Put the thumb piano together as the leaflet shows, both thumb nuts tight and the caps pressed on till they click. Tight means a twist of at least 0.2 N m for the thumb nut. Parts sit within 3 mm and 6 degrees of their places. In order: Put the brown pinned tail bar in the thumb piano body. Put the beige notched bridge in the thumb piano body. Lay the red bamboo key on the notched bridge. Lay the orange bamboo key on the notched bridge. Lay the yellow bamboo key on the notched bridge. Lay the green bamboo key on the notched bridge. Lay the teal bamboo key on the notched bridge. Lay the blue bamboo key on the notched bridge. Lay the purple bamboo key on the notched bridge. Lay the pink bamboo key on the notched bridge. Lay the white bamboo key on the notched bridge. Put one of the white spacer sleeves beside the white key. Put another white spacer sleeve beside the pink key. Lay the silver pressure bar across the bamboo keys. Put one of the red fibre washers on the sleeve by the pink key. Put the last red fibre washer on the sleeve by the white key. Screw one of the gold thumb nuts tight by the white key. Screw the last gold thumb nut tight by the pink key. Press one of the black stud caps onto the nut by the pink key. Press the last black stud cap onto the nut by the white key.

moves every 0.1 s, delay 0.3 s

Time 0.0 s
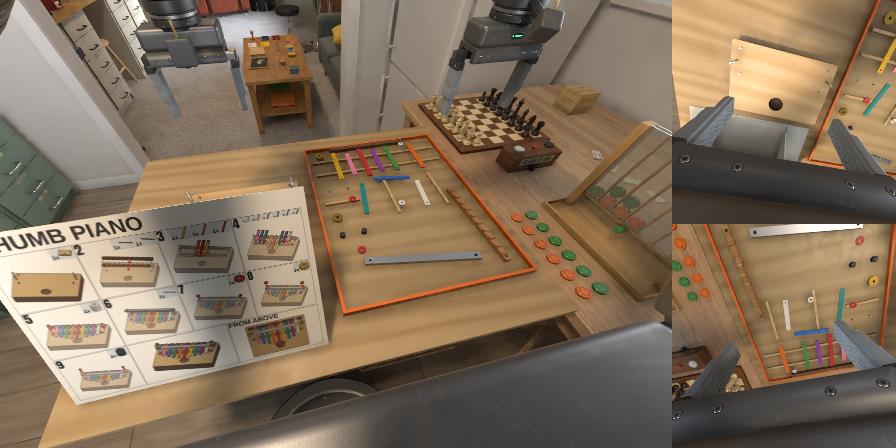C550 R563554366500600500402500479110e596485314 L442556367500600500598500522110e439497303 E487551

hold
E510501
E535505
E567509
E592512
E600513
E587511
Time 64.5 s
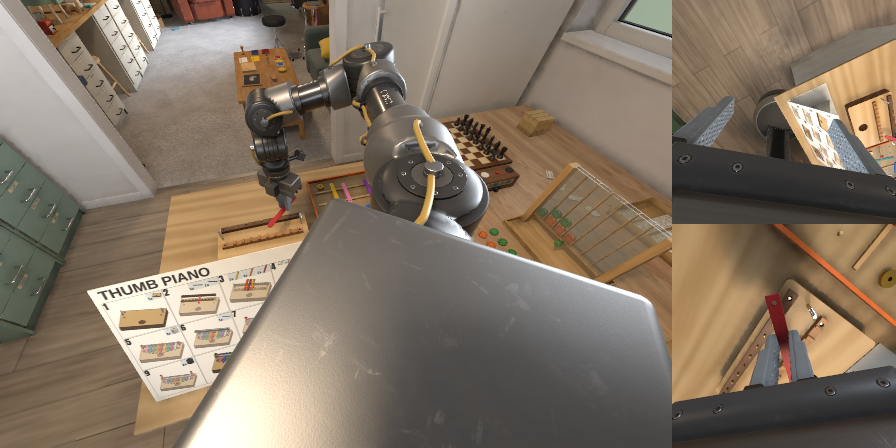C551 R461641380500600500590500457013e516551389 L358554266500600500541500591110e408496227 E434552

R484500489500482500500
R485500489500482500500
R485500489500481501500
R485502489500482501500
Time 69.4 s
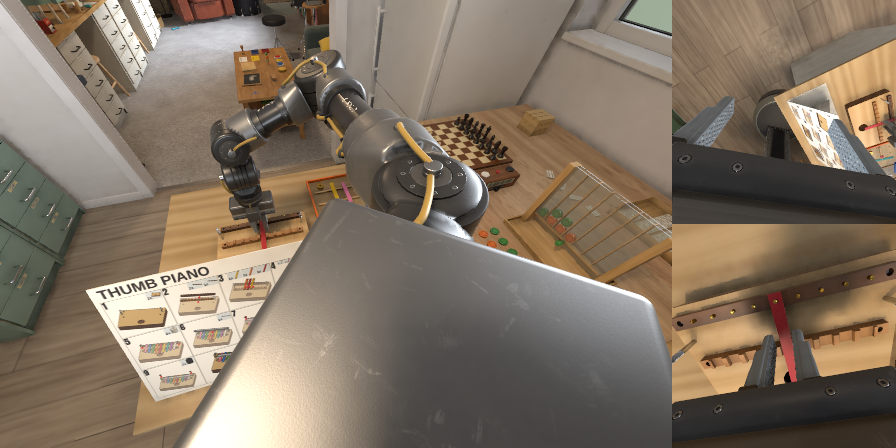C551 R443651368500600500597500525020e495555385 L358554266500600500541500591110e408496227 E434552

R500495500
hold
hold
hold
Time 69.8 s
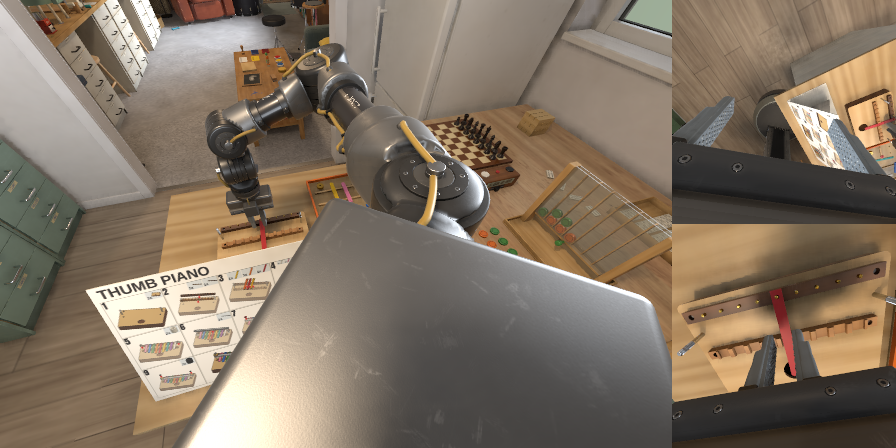C551 R443646368500600500597500525020e495552385 L358554266500600500541500591110e408496227 E434552

R505496503500504500500
R511492507500509500500
R518488512500514500500
R522488514500517500500
R524491516500518500500
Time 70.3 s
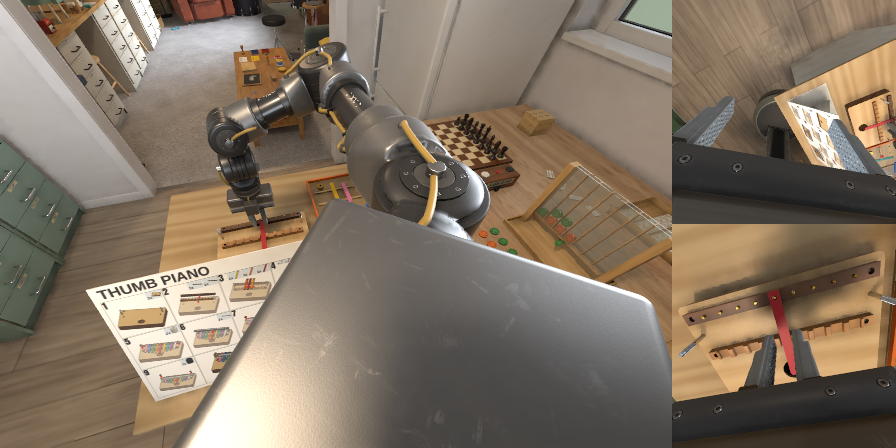C551 R445645369500600500598500521020e497552385 L358554266500600500541500591110e408496227 E434552

R525495516500519500500
R525497516500519500500
R525499517500519500500
R525500517500519500500
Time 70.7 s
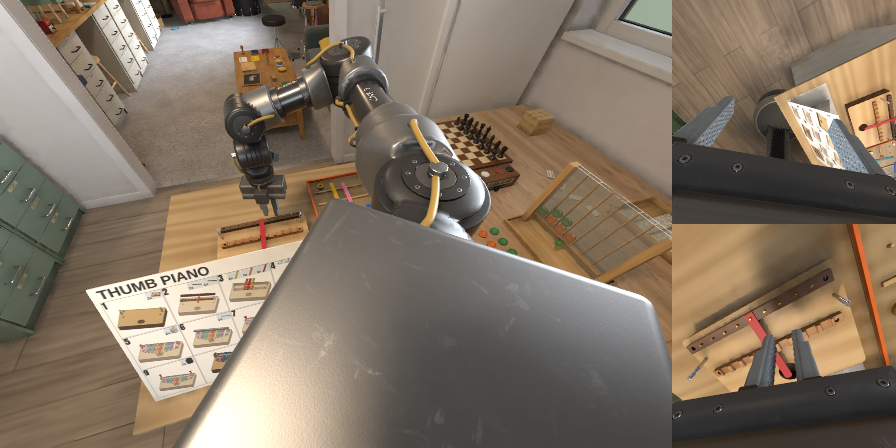C551 R453641375500600500600500497020e507550388 L358554266500600500541500591110e408496227 E434552

R525502517500519500500
R525502516500519500500
R525502515500519499500
R525502515500519499500
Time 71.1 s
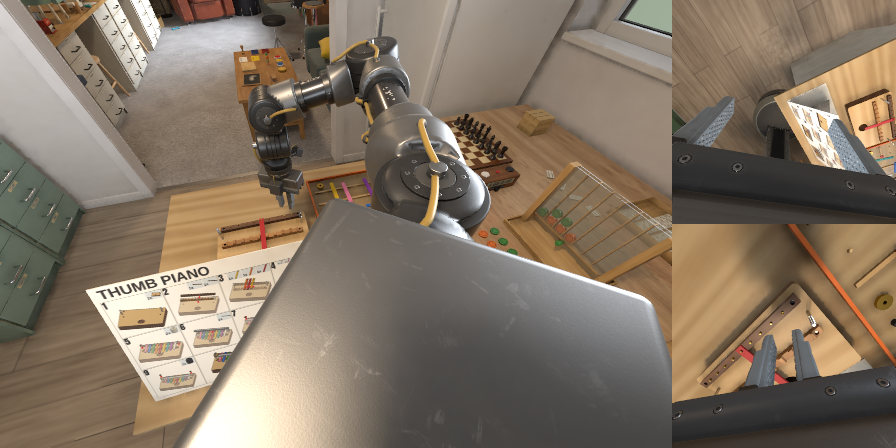C551 R464640382499600500595500470020e519550389 L358554266500600500541500591110e408496227 E434552

R525502515500519500500
R525502516500519500500
R524501516500519500500
R525501515500519500500
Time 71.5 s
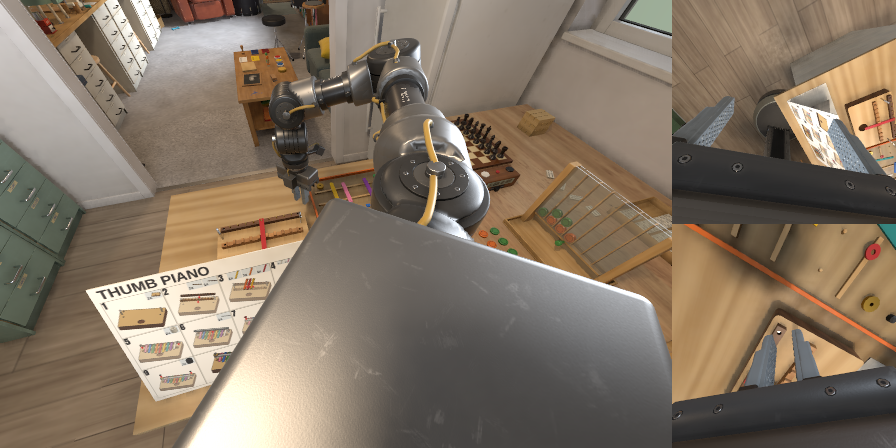C551 R475641389500600500583500444020e529551389 L358554266500600500541500591110e408496227 E434552

R526502514500519500500
R526502514500519500500
R526502514500519500500
R526502515500519500500
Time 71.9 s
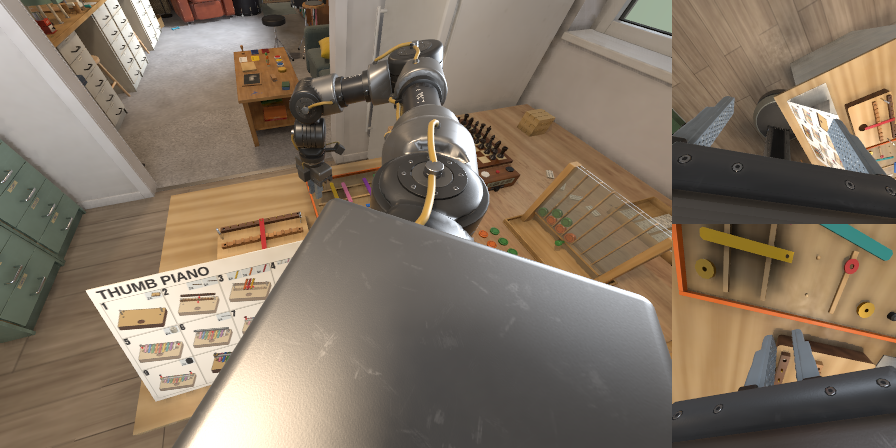C551 R485642395500600500564500424020e539551387 L358554266500600500541500591110e408496227 E434552

R526502514500519500500
R526502513501519500500
R526503512501518500504
R526504512500519499500
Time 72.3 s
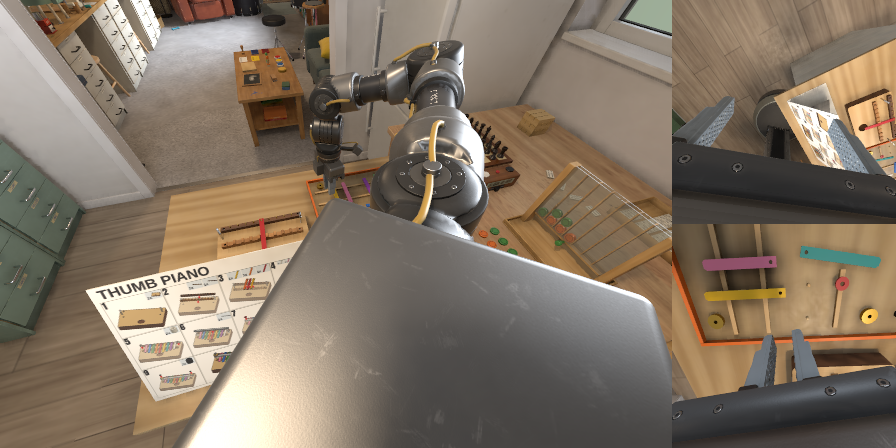C551 R496643402500600499541500409020e548550385 L358554266500600500541500591110e408496227 E434552

R526504512500519500500
R526504511500519500500
R526504511500519500500
R525503511500519500500
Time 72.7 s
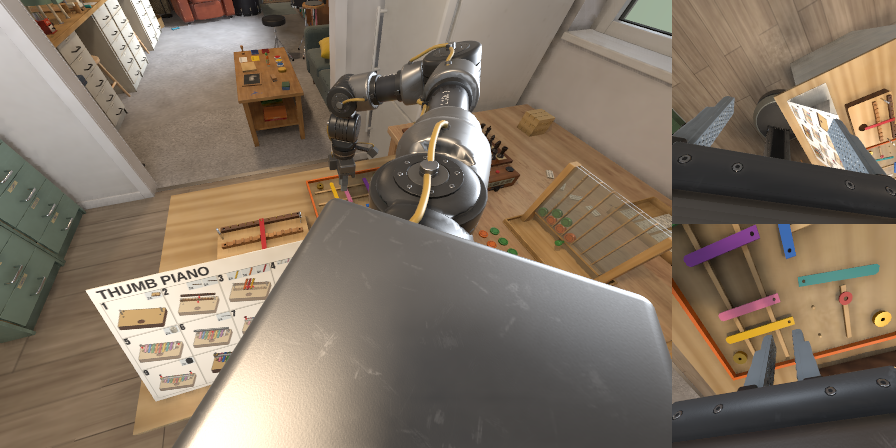C551 R507645407500600500514500401024e555550383 L358554266500600500541500591110e408496227 E434552

R526503510500519500500
R526503511500519500500
R525504512500519500500
R526504512500519500500e510502495 Le499500500
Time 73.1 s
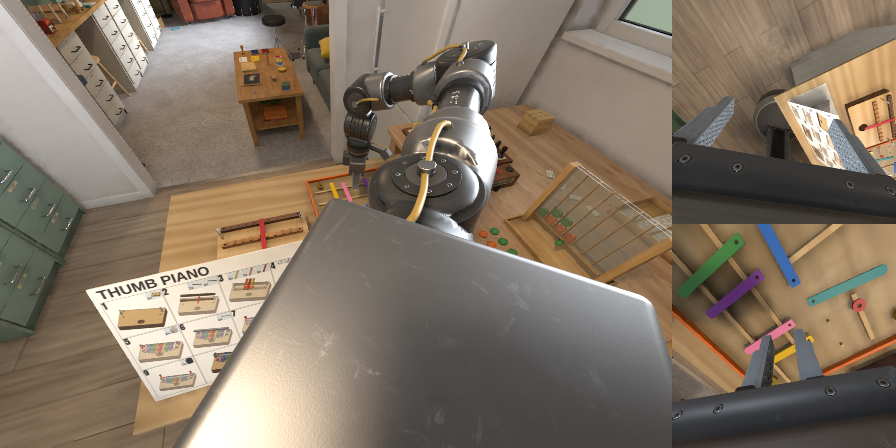C551 R518646412500600500486500401024e561549380 L358554266500600500541500591110e408496227 E434552

R525504511501518500504
R525504511501519500500
R527504510500519499500
R525503510500519500500
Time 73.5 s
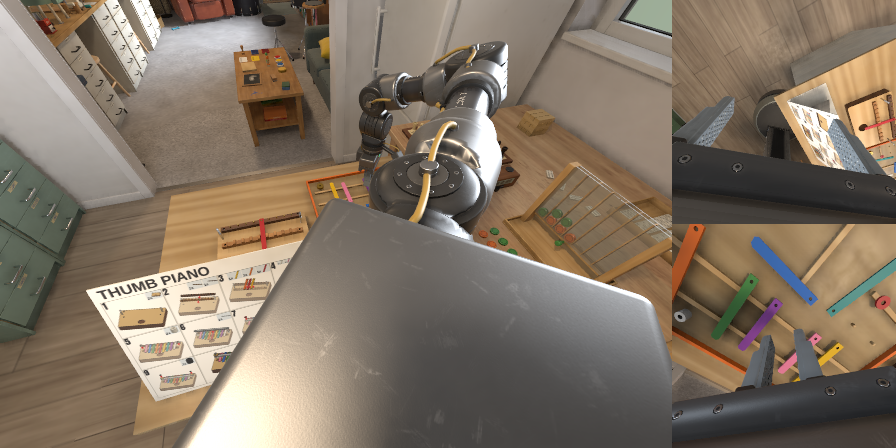C551 R528648417499600500460499408024e565549378 L358554266500600500541500591110e408496227 E434552

R525503511500519500500
R526503512500519500500
R526503512500519500500
R527504512501519500500
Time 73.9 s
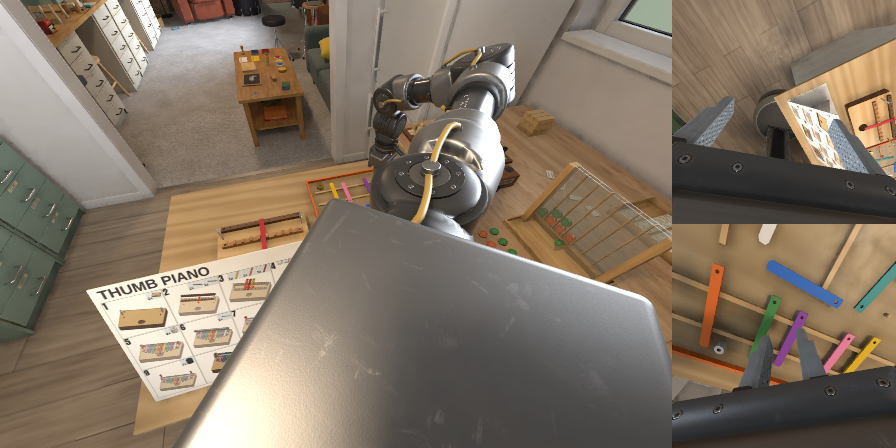C551 R539650421500600500436500423028e568550377 L358554266500600500541500591110e408496227 E434552

R527504511501519500500
R526504511500519500500
R524505511500519500500
R523507511500517500500
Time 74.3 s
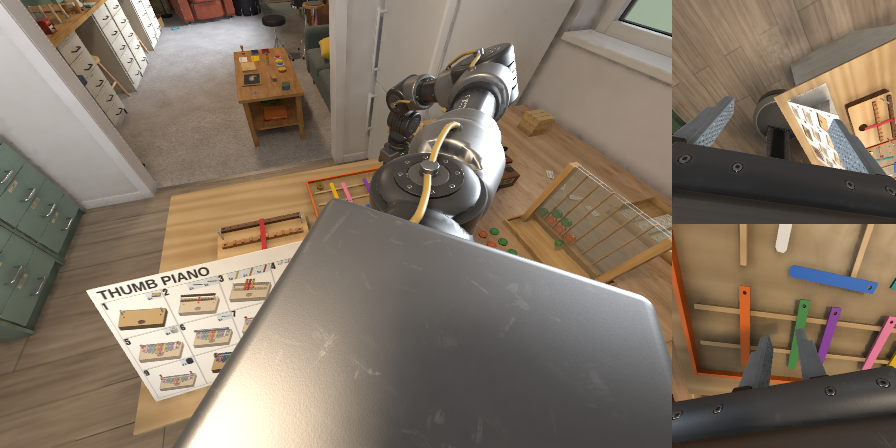C551 R550652426499600500417500444028e569550376 L358554266500600500541500591110e408496227 E434552

R520509510500514500500
R513511506500509499500
R505513502501504499500
R501509500501501500500
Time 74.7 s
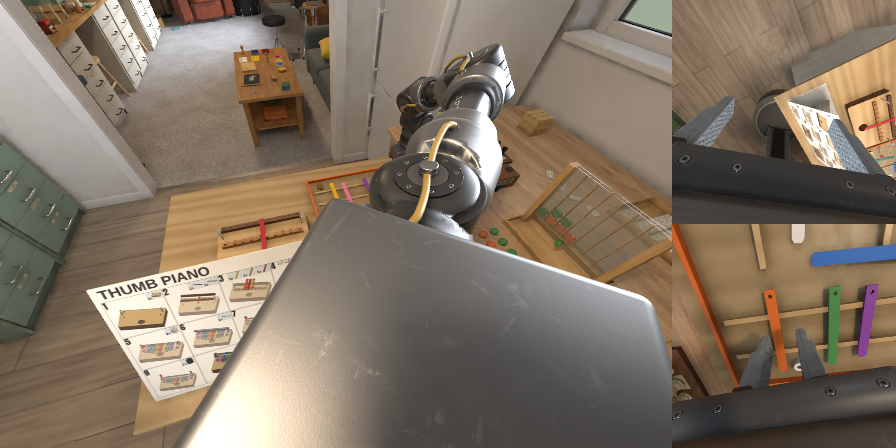C551 R560654431499600500406499467028e567551378 L358554266500600500541500591110e408496227 E434552

hold
hold
R500502499
R499505499500500500497
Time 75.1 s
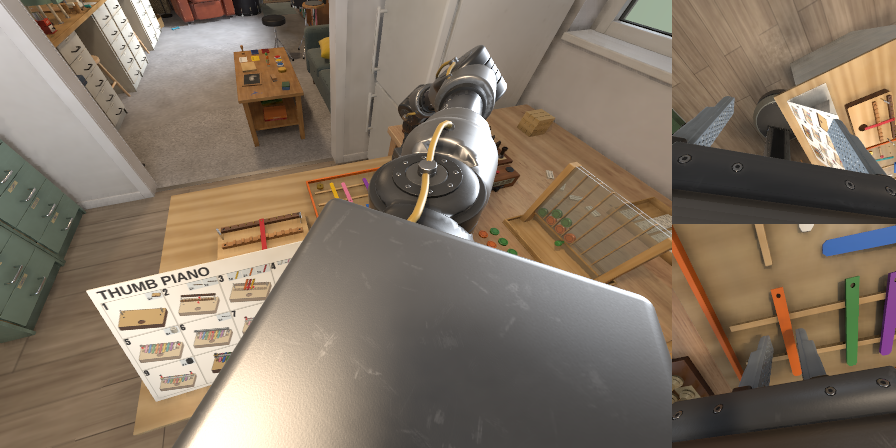C551 R563659432500600500404500473028e563552379 L358554266500600500541500591110e408496227 E434552

R498508499499500500507
R498509499
R499509499
R499508499
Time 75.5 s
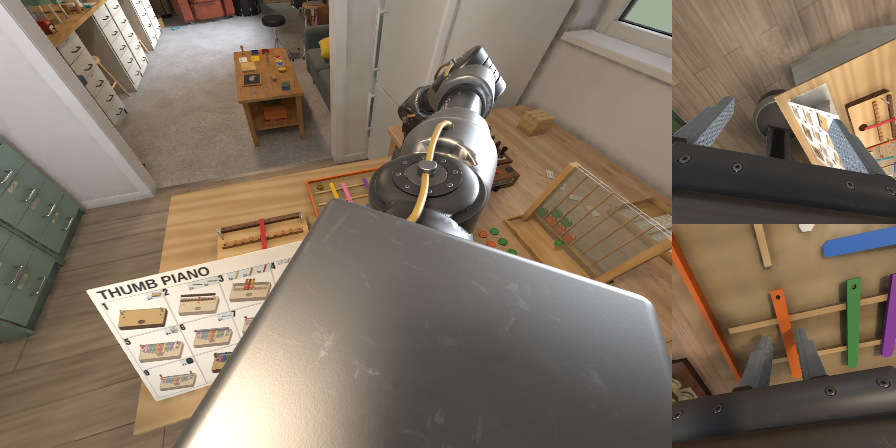C551 R562660432500600500404500472026e563552379 L358554266500600500541500591110e408496227 E434552

R500506499
R500504499
hold
R500501500
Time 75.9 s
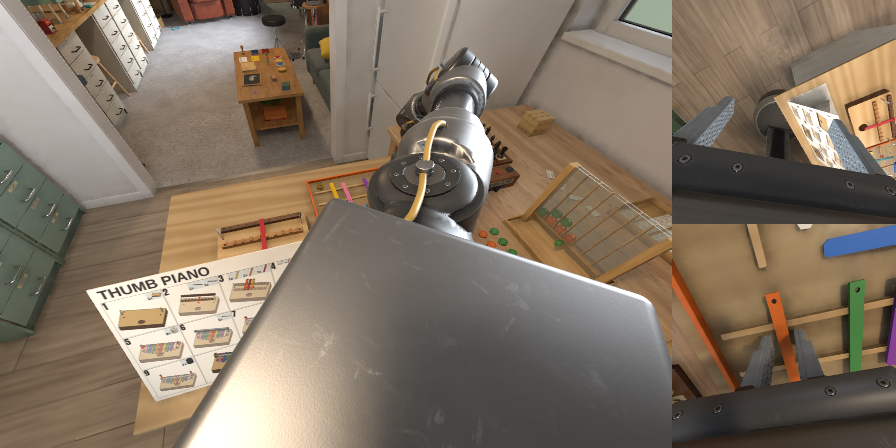C551 R562664431500600500404500472025e560553381 L358554266500600500541500591110e408496227 E434552

hold
hold
hold
R500499500500501500475
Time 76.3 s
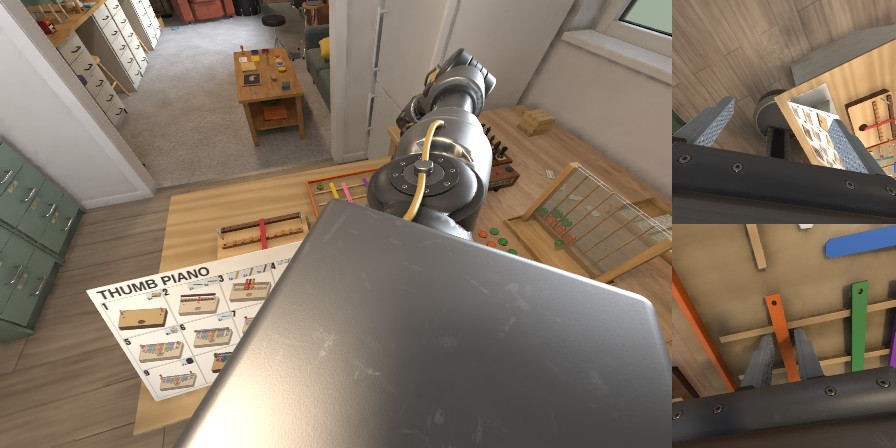C551 R562665431500600500404500472025e559554381 L358554266500600500541500591110e408496227 E434552

hold
hold
R500500499
hold
hold
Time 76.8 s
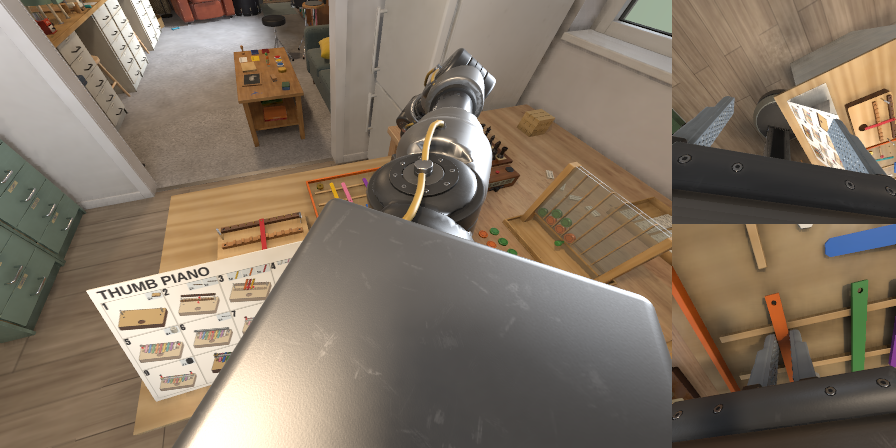C551 R562665431500600500404500473013e559554381 L358554266500600500541500591110e408496227 E434552

hold
R499490500
R498479500500499500500
R492472496500494500500
R485472492500489500500
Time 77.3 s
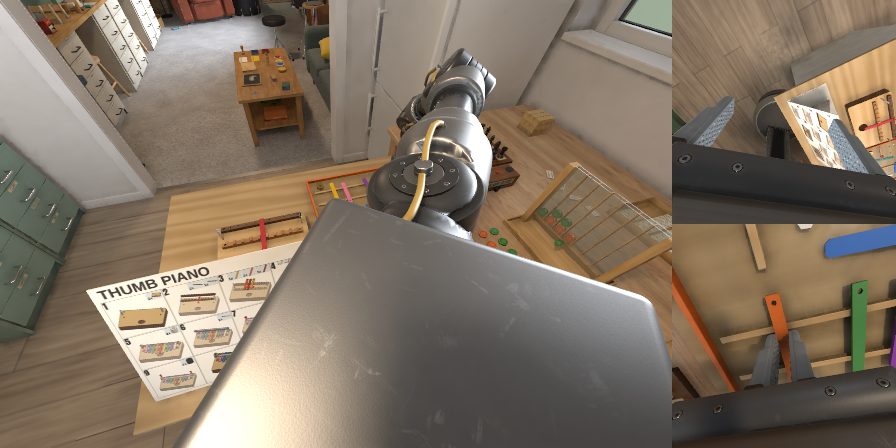C551 R562664431500600500404500473013e559554381 L358554266500600500541500591110e408496227 E434552

R479479490500484499500
R474487489500482500500
R472493488499481500500
R473495488499481500500
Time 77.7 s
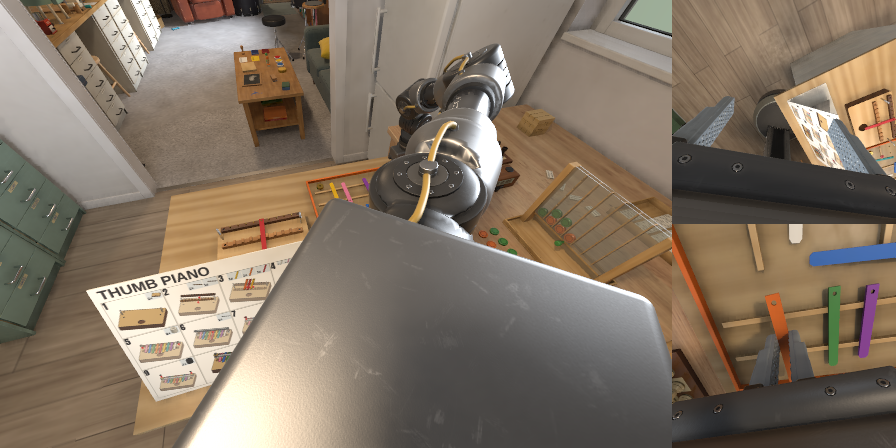C551 R558654430500600500407500463013e566551378 L358554266500600500541500591110e408496227 E434552

R473495488500482500500
R473495488500482500500
R473495487500482500500
R473495488500482500500
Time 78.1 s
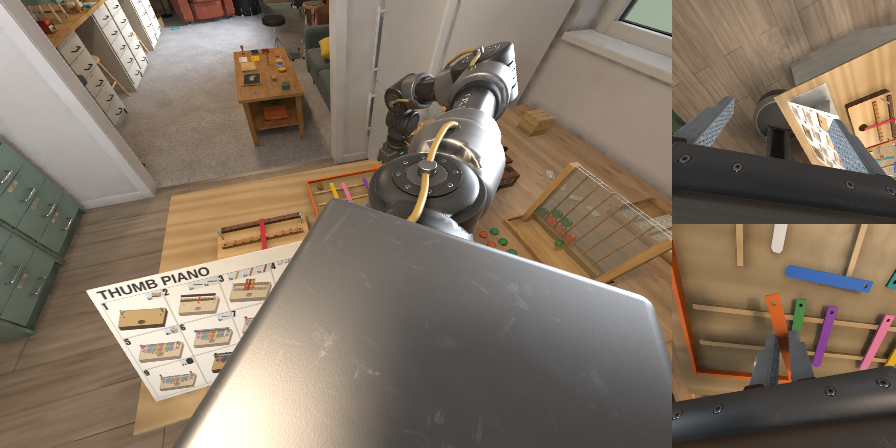C551 R547650425500600500421500439013e568549377 L358554266500600500541500591110e408496227 E434552

R473496488500481500500
R473496487499481500500
R473495488499481500500
R474495488500482500500
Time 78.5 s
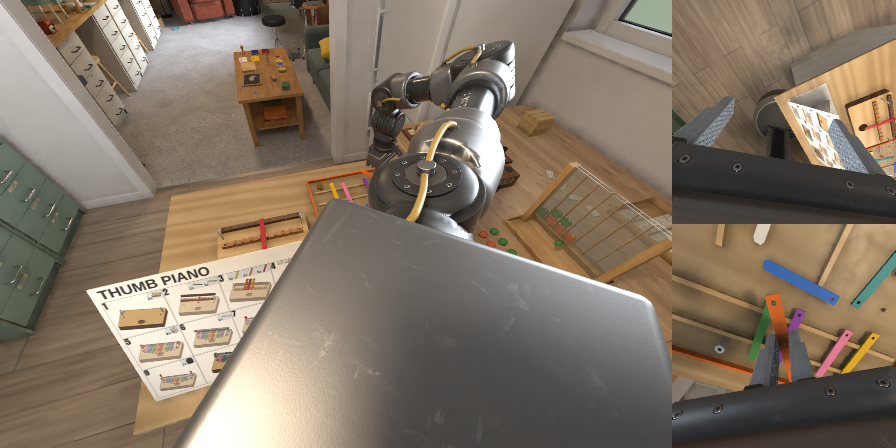C551 R535648420500600500439500421013e568549377 L358554266500600500541500591110e408496227 E434552

R474495489500482500500
R473494488500482500500
R472495488500482501500
R473496488500482500500
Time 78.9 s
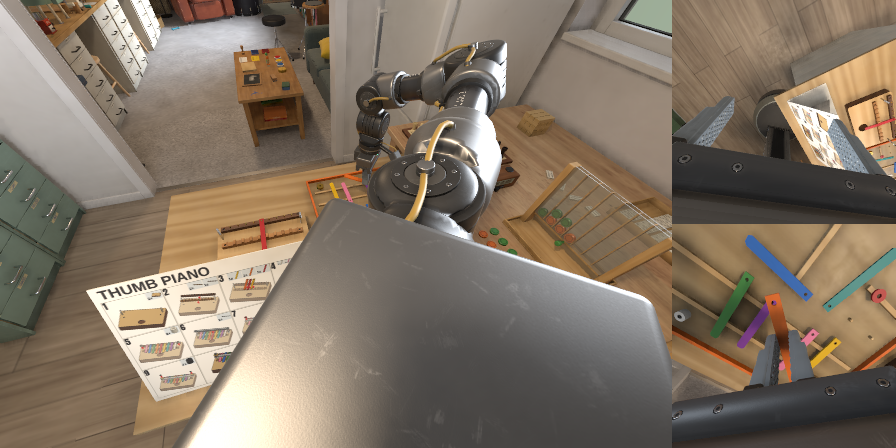C551 R524647415500600500463500407013e564549379 L358554266500600500541500591110e408496227 E434552

R472496488499481500500
R473496488499481500500
R473496487500482500500
R473495487500482500500
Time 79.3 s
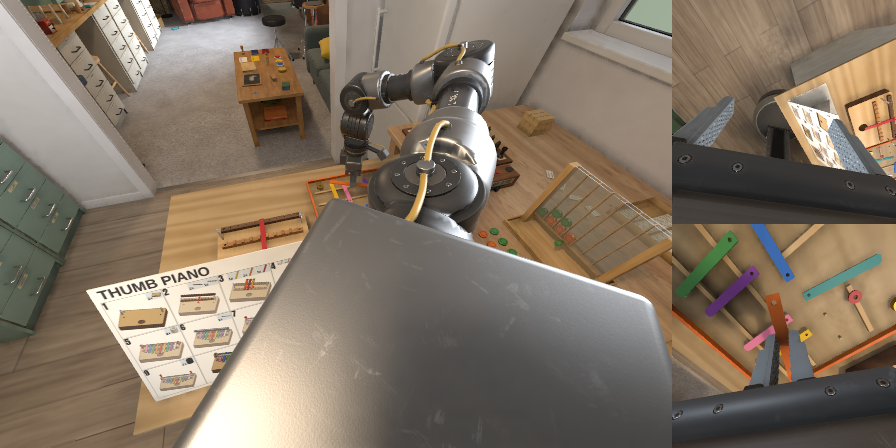C551 R514645410500600500485500401013e560549381 L358554266500600500541500591110e408496227 E434552

R473495487500481500500
R476496488500483500500
R484498493500490500500
R494499497500496500500
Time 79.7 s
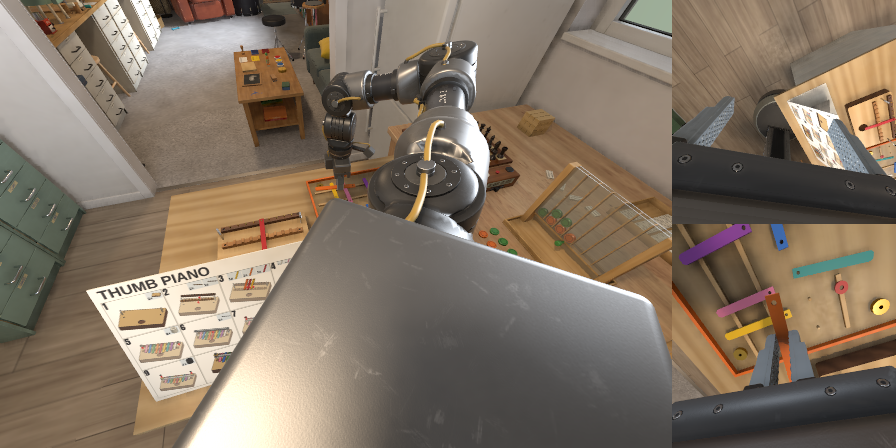C551 R503643405500600500512500401013e553550383 L358554266500600500541500591110e408496227 E434552

hold
hold
R491498495500493500500
R480497489500485500500
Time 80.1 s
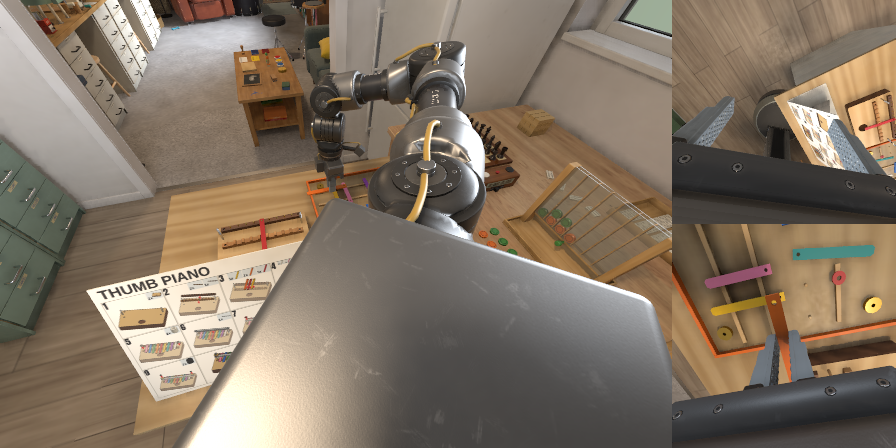C551 R496642402501600500529500404013e549551385 L358554266500600500541500591110e408496227 E434552

R474498486500481500500
R474499485500481500500
R475500485500482500500
R476500485500482500500
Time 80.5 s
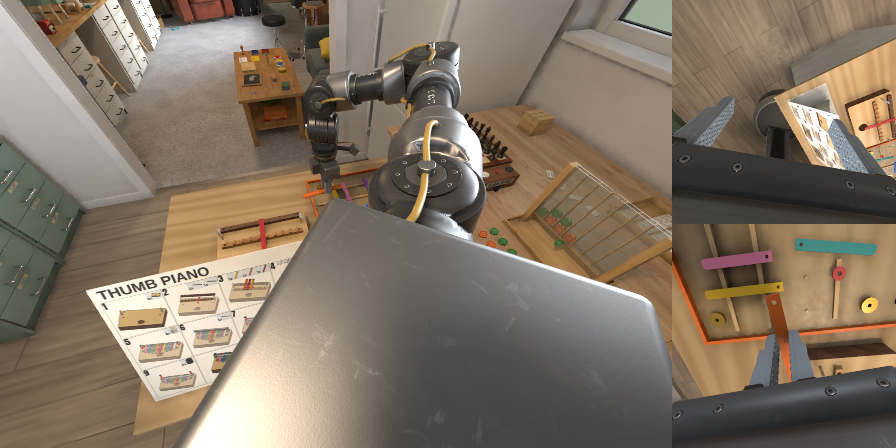C551 R491641399500600500542500409013e546551386 L358554266500600500541500591110e408496227 E434552

R476500485500482500500
R475500485500481500500e476499504
R475500485500481500500
R475500484500482500500
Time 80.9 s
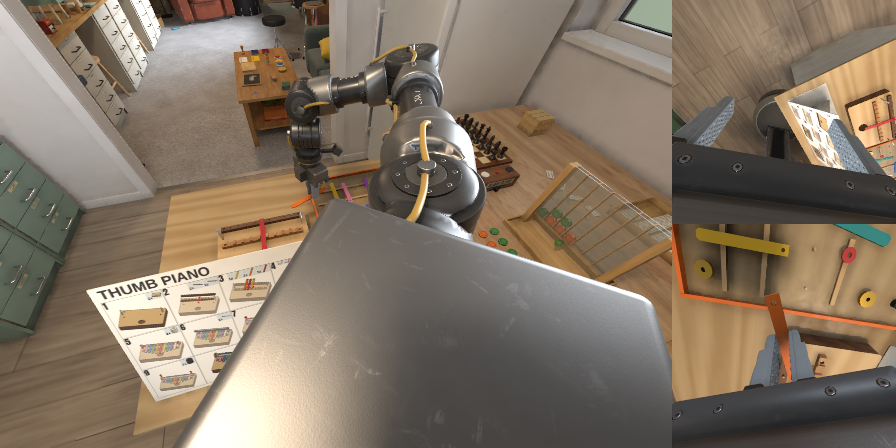C551 R480641393500600500564500423013e537552387 L358554266500600500541500591110e408496227 E434552

R476500484500482500500
R476500484500482500500
R477499484499482500500
R477499484499481500500e474495500
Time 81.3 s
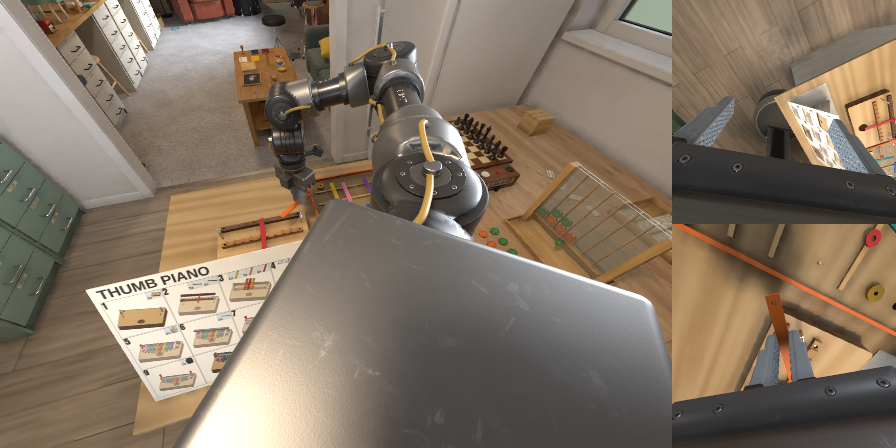C551 R470641387501600500582500443013e527552389 L358554266500600500541500591110e408496227 E434552

R476499485500481500500e474494500
R475499484500482501500e473496498
R476500483500482500500e473496497
R477501483500482500500e471493496
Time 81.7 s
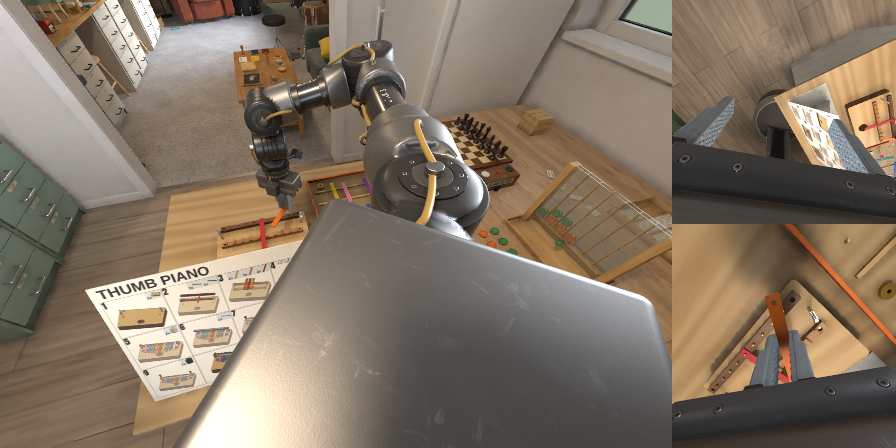C551 R460641380501600500595499468013e517552389 L358554266500600500541500591110e408496227 E434552

R477500484500482500500
R476499485500482500500
R475502485500481500500
R476505485500482501500
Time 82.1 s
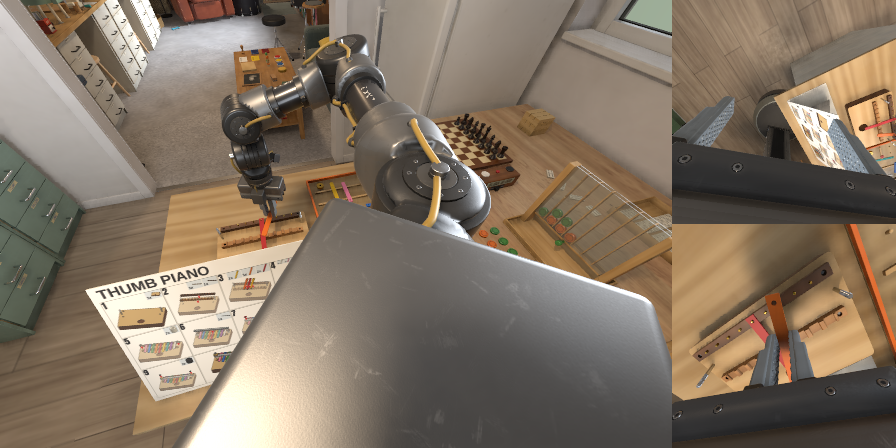C551 R450641373501600500600499494013e505550387 L358554266500600500541500591110e408496227 E434552

R482514487500486501500
R488522491500491500500
R494523496500495500500
R498518499
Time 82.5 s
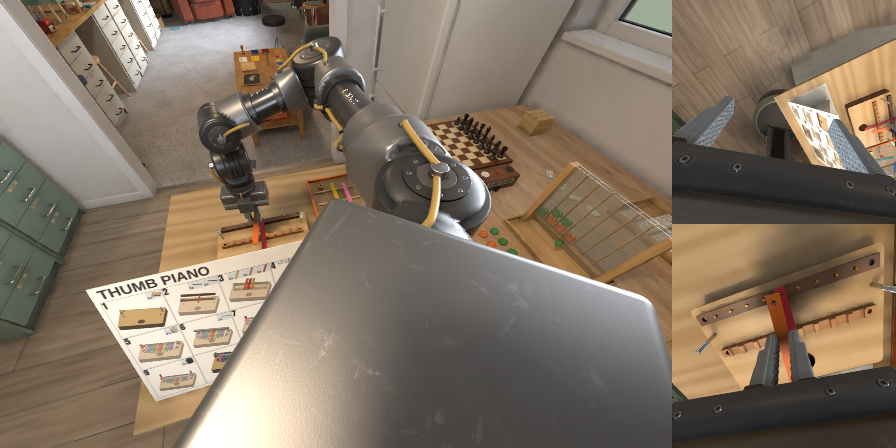C551 R441642368501600500598499517013e494550385 L358554266500600500541500591110e408496227 E434552

R500509500
R500503499
hold
hold
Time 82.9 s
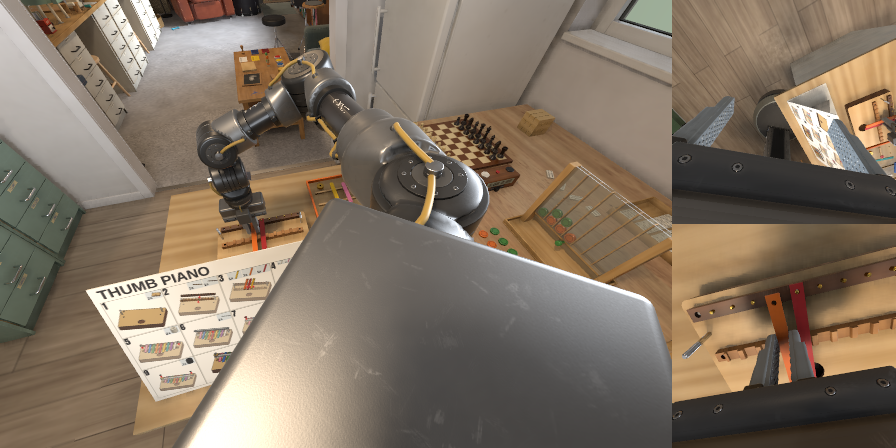C551 R438652366501600500596499526013e489554383 L358554266500600500541500591110e408496227 E434552

hold
hold
R500501501
R500501502
R500501502
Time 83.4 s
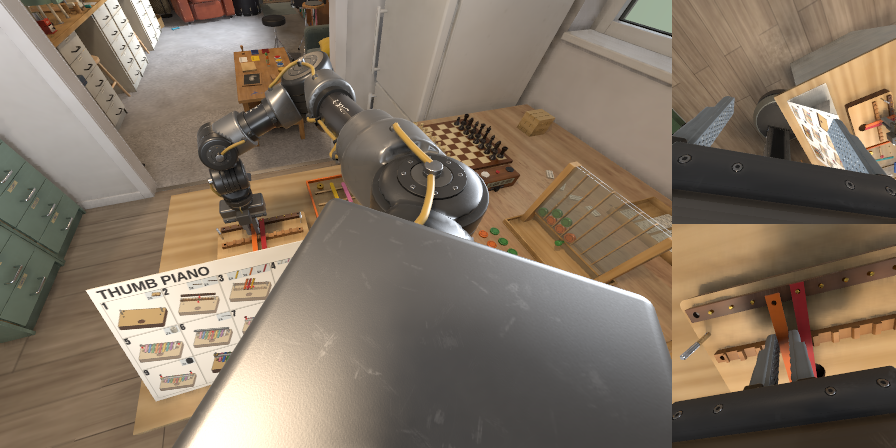C551 R438652365500600500597500526013e489555383 L358554266500600500541500591110e408496227 E434552

R500501502500501500500
hold
R500501501
hold
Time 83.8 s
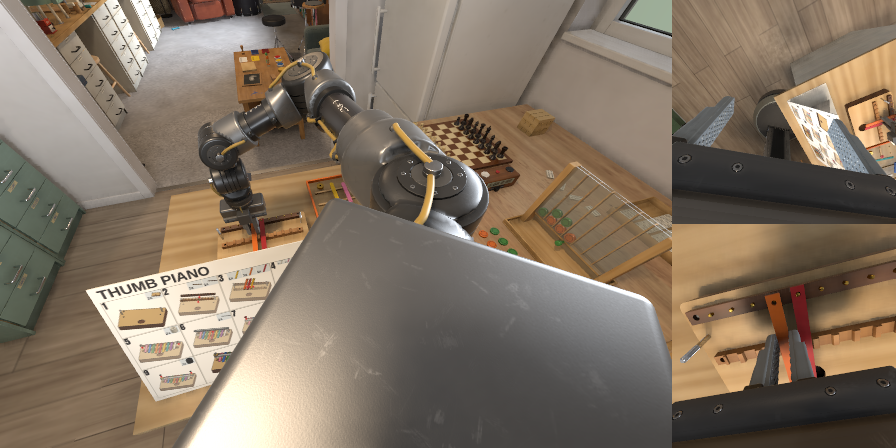C551 R438652366500600500596500526013e489555383 L358554266500600500541500591110e408496227 E434552

hold
hold
hold
hold
R500499499
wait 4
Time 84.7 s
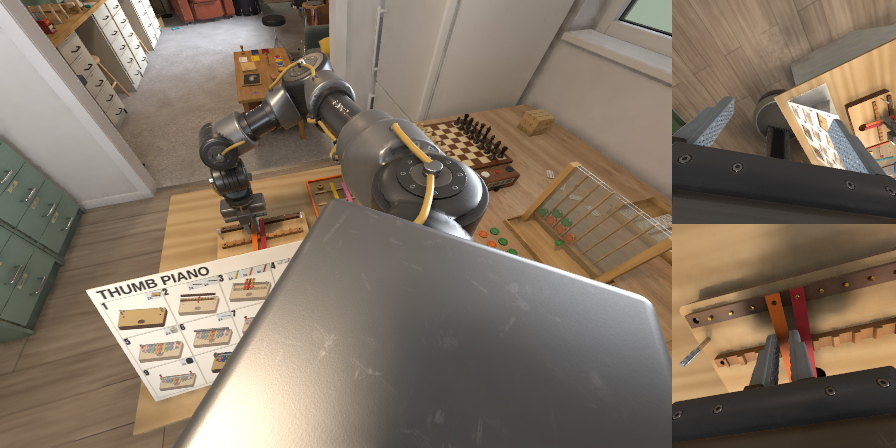C551 R438653366500600500597500525013e489556383 L358554266500600500541500591110e408496227 E434552

R500500500500501500500
R500501500
R499502499
R499503499
hold
R501501500
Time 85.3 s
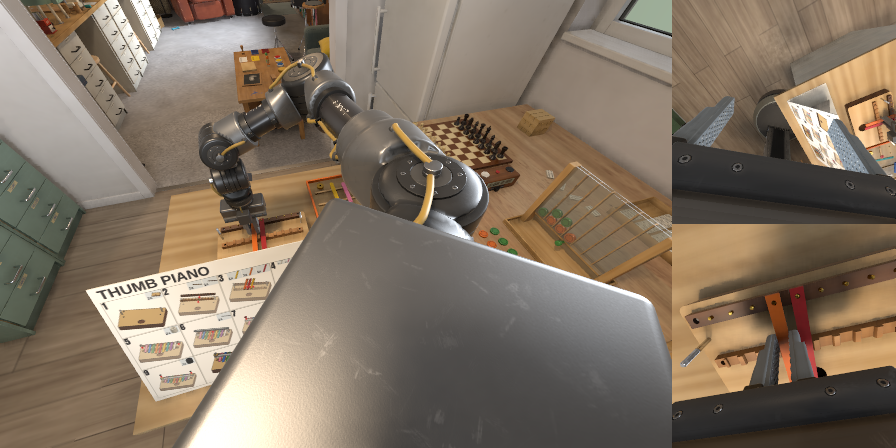C551 R437653366500600500597500524013e489556383 L358554266500600500541500591110e408496227 E434552

hold
hold
hold
R500501500
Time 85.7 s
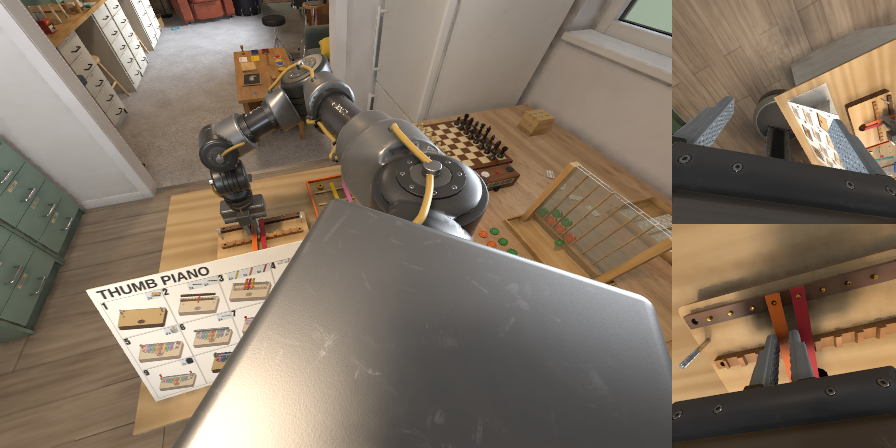C551 R437653366500600500597500525013e488556383 L358554266500600500541500591110e408496227 E434552

hold
R499501499
hold
hold
hold
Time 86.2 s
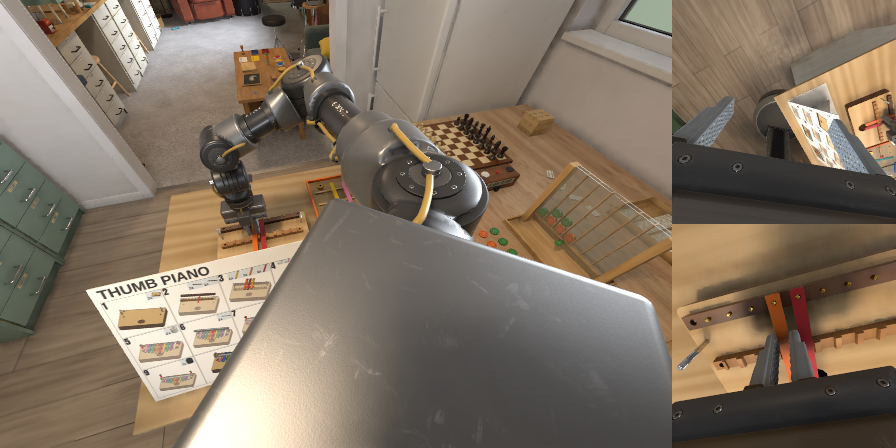C551 R437654366500600500597500525013e488556383 L358554266500600500541500591110e408496227 E434552

R500500500500500500514
R500500500500500500506
hold
hold
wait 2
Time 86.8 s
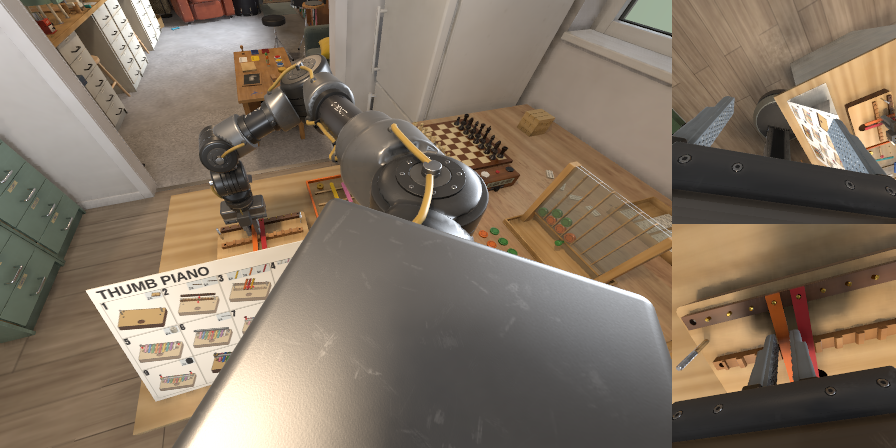C551 R437654366501600500597499525015e488556382 L358554266500600500541500591110e408496227 E434552

R501494500
R501488499
R501485499
R500486500
